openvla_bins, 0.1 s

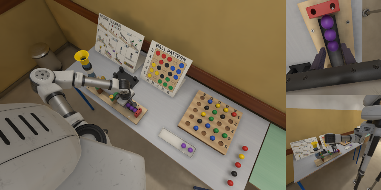R -101 59 1025, 1 46 89, -60 72 -36, 42. Base. Camera 1770, -1 -46 -89

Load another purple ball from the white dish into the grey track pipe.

128 128 128 128 128 128 98 128 128 128
